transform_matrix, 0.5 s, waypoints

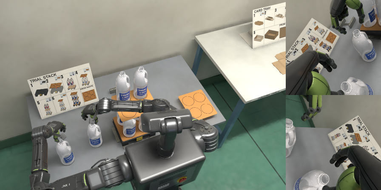R 528 205 285, 0 0 -100, 76 64 0, 53, tips 15 13 124, 24 80 126, 6 80 125, -10 40 66, -21 39 59. L 478 391 304, 0 -1 -100, -83 56 0, 52, tips 15 -13 124, 24 -80 125, 6 -81 125, -10 -40 66, -21 -39 60. Base. Camera -391 310 1684, 56 -26 -79, -38 -92 4
right matrix: -0.644 0.765 -0.002 0.528 0.765 0.644 -0.004 0.205 -0.002 -0.005 -1.000 0.285; gripper: 0.053; thumb: 0.015 0.013 0.124; index: 0.024 0.080 0.126; middle: 0.006 0.080 0.125; ring: -0.010 0.040 0.066; little: -0.021 0.039 0.059
left matrix: -0.564 -0.826 -0.002 0.478 -0.826 0.564 -0.005 0.391 0.005 -0.001 -1.000 0.304; gripper: 0.052; thumb: 0.015 -0.013 0.124; index: 0.024 -0.080 0.125; middle: 0.006 -0.081 0.125; ring: -0.010 -0.040 0.066; little: -0.021 -0.039 0.060
base: 0.000 0.000 0.000

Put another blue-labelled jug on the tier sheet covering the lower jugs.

right matrix: -0.644 0.765 -0.001 0.529 0.765 0.644 -0.002 0.204 -0.001 -0.002 -1.000 0.286; middle: 0.006 0.081 0.125; ring: -0.010 0.040 0.065
left matrix: -0.572 -0.820 0.003 0.475 -0.820 0.572 0.001 0.404 -0.003 -0.002 -1.000 0.283; gripper: 0.053
